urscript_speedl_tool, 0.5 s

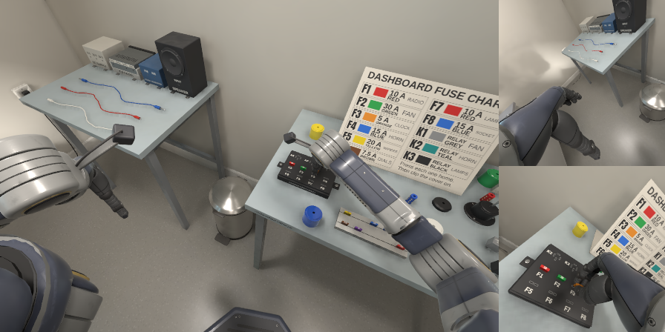R 217 570 454, -2 100 1, 49 0 87, 0, tips 15 38 124, 24 52 125, 6 54 125, -10 43 56, -22 42 51. L -285 392 246, 7 100 7, 71 0 -71, 96, tips 15 12 123, 21 -106 124, 4 -106 125, -13 -107 122, -28 -104 102. Base. Camera 625, 0 77 63, 100 0 0

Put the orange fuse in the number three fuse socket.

speedl(in_tool([-0.001, -0.002, 0.016, 0.01, 0.00, 0.01]), a=5) # right
rq_move(255) # right
set_thumb([0.000, 0.000, 0.000]) # right
set_index([0.000, 0.000, 0.000]) # right
set_middle([0.000, 0.000, 0.000]) # right
set_ring([0.000, 0.000, 0.000]) # right
set_little([0.000, 0.000, 0.000]) # right
speedl(in_tool([0.000, 0.000, 0.000, 0.00, 0.00, 0.00]), a=5) # left
rq_move(0) # left
set_thumb([0.000, 0.000, 0.000]) # left
set_index([0.000, 0.000, 0.000]) # left
set_middle([0.000, 0.000, 0.000]) # left
set_ring([0.000, 0.000, 0.000]) # left
set_little([0.000, 0.000, 0.000]) # left
set_base([0.000, 0.000, 0.000])
